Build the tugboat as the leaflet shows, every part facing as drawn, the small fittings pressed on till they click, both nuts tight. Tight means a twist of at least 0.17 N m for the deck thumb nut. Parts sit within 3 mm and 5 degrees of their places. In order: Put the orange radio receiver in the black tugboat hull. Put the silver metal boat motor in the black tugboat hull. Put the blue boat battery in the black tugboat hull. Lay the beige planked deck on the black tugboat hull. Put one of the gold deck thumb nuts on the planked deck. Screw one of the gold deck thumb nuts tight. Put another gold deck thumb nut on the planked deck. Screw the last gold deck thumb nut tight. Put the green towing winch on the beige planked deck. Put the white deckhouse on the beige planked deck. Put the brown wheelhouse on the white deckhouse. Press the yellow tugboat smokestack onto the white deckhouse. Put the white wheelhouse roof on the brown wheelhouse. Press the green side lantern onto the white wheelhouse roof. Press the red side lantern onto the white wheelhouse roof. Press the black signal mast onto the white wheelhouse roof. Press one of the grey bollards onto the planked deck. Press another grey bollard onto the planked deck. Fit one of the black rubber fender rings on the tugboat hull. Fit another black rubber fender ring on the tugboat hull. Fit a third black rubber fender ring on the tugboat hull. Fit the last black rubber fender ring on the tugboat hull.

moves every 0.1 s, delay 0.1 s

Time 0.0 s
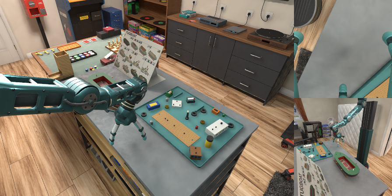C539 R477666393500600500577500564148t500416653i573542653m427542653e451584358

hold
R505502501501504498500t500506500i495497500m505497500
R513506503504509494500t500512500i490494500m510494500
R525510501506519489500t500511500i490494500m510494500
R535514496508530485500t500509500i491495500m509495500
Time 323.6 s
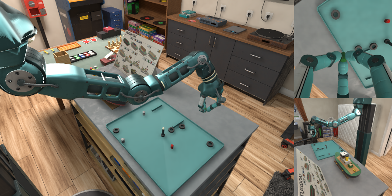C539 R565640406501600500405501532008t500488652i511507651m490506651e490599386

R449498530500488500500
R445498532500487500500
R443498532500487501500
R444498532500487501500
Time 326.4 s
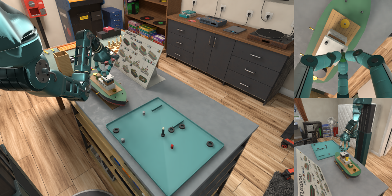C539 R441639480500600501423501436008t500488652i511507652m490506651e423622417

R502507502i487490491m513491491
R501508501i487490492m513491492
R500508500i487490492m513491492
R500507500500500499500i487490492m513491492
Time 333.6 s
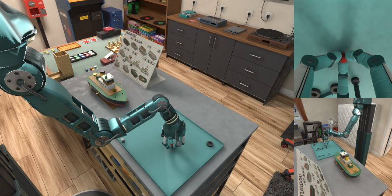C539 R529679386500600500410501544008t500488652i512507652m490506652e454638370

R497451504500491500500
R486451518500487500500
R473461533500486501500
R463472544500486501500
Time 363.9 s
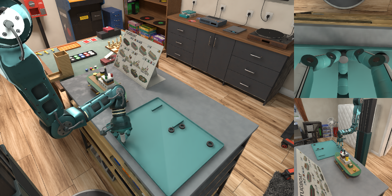C539 R471680396502600503480497598010t500487652i513508652m491505652e424614362

R499485502504495497500t500509496i488494494m510495494
R498481518503487497500i487494494
R497479536501478499500i487494494m510495495
R496480552498473501500t500509495i487494493
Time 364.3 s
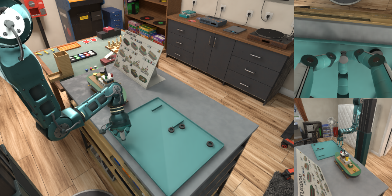C539 R470674401505600507468495594009t500487652i513507652m491505651e423614362

R495483561496472502500t500510495i487494493
R494484565497471501500i486494493m511495494
R494484564499470501500i486494493m511495494
R494484562500469500500t500510495i485494492m511494493
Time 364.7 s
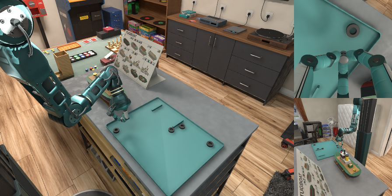C539 R469667423501600504436497577008t500487652i513507652m491505651e428612375

R494483562500469500500i485494492
R494483562501469500500i485494492m511495494
R494484562501469500500i485494492m511495494
R495486559501470500500i485494492m511495494
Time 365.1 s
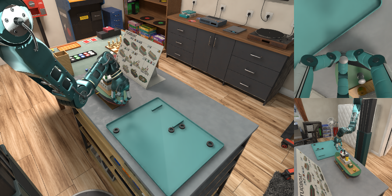C539 R466659452499600503407498537008t500487652i513507652m491505651e431604396

R495488553501473500500i485494492m511495494
R497498533501481500500i485494492m511495494
R498509514501488500500t500511495i485494492m511495494
R500510502i485495492m511495494
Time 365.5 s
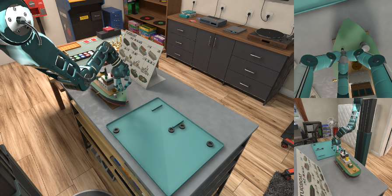C539 R465656470498600502400498505008t500487652i513507652m491505651e432598405

Ri485495492m510495494
R501501499i485495492m510495494
Ri485495492m510495494
Ri485495492m510495494
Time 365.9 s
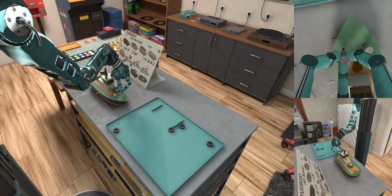C539 R465659470498600503400497501008t500487652i512507652m491505651e432598405

R500503500499500498500i485495492m510496494
R500505499497500496500i485495492m510496494
R500507499497500496500i485495493m510496495
R500508500498500498500i484495492m510496495
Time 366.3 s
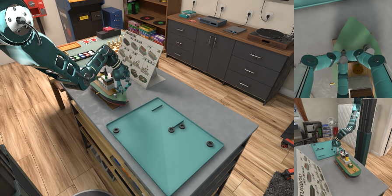C539 R465660470500600501400500501008t500487652i512507652m491505651e431598406

R499510500499500499500i484495492m510496495
R500509500i484495492m511495495
Ri484495492m511495495
Ri484496493m511495495
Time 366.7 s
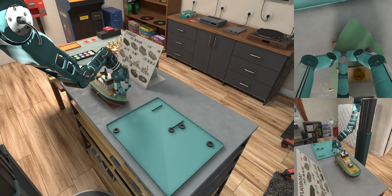C539 R465663470502600499400502501008t500488652i512507652m491505651e431597407

Ri484496492m511495494
Ri484496492m511495494
Rt500508496i488497494m508497496
Rt500503499i496499499m503499499
R501501500t500499500i501500500m499500500
Rt500499500i501501500m499501500
Rt500498500i501501500m498501500
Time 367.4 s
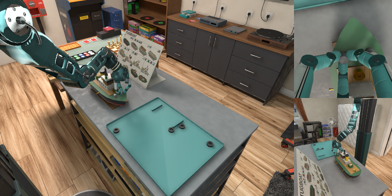C539 R465663470503600499400503501010t500486652i514508652m490506652e431597407

Rt500498500i502501500m498501500
Rt500494500i505503500m493504500
R500500499t500494500i507504500m493504500
Rt500495500i505503500m494504501
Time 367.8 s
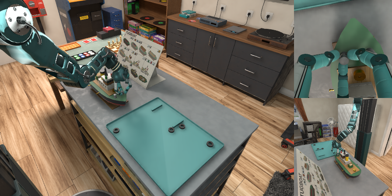C539 R465664470502600499400502501018t500482652i517510652m486508652e431597407

Ri501501500
R500498500
R500492500
R501484499t500496500i502501500m497502500
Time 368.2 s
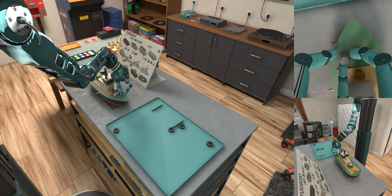C539 R465663470502600499400502501026t500479652i519511652m482510652e431597407

R506474495t500493500i505503501m493504500
R515467489
R531470478
R545477469
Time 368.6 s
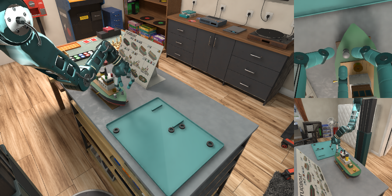C539 R469652467503600499400503501038t500473652i523513653m476514652e432599405

R552482464500500501500
R553481463
R552481463
R551481464
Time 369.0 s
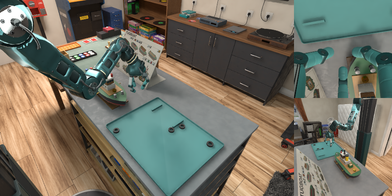C539 R493642450501600500400501501040t500472652i524514653m475514652e442602395

R551482464
R551482464
R552481464500500500500
R552481463
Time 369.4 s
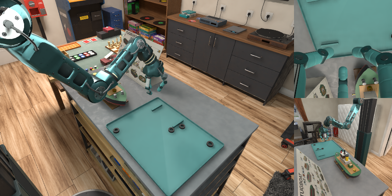C539 R511636437501600500400501501040t500472652i524514653m475514652e449601392

R552481463
R551482464
R551481464500501500500
R551481464
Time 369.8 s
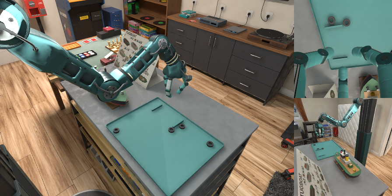C539 R535627419501600500400501501040t500472652i524514653m475514652e466594386

R552481464500500500500
R552481463
R552481463
R551481464
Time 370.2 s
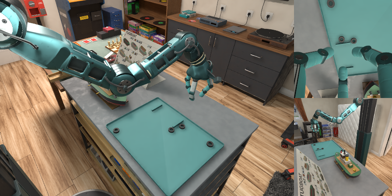C539 R557619403500600500400500501040t500472652i524514653m475514652e481583381

R548482466
R543484469
R531490478501500500500
R518496488
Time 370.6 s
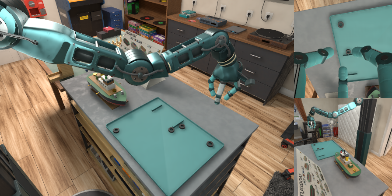C539 R573613391500600500400500501040t500472652i524514653m475514652e491571376

R507500496
hold
hold
hold
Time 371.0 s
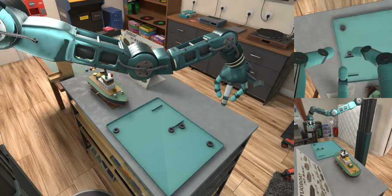C539 R576613389500600500400500501040t500472652i524514653m475514652e495565374

hold
R500503500
R500507500e500507501
R500512500e500513501
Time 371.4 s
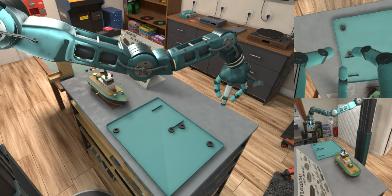C539 R576614389500600500400500501040t500472652i524514653m475514652e495565374

R500516500e500518501
R500519501e500520501
R500524500e499523500
R500529500e499524500
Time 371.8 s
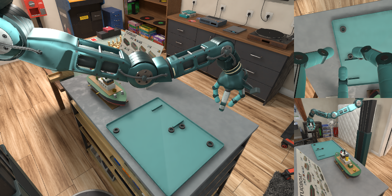C539 R576621390500600500400500501040t500472652i524514653m475514652e495572374

R500528500e499523500
R500524500e499522500
R500521500e500522500
R500521500e500523500
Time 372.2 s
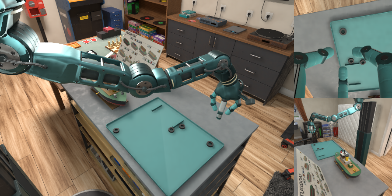C539 R576632389500600500400500501040t500472652i524514653m475514652e495581374

R500521500e500523501
R500522500e500523501
R500523500e500523500
R500524500e499523500
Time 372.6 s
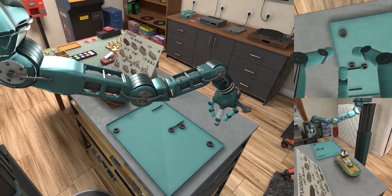C539 R576642389500600500400500501040t500472652i524514653m475514652e495591374

R500522500e500523500
R500523500e499523500
R500521500e500523501
R499523500e499524501
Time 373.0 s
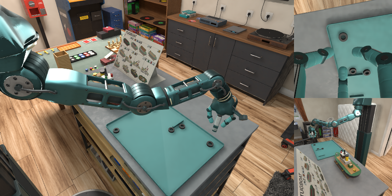C539 R576651389500600500400500501040t500472652i524514653m475514652e495601374

R500522500e499523501
R500524500e500523500
R500522500e500523501
R500523500e500523500
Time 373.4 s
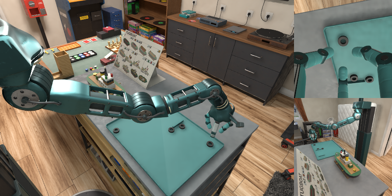C539 R576661389500600500400500501040t500472652i524514653m475514652e495610374

R500523500e500523501
R500523500e500523501
R500521500e500523501
R500518500e500522501
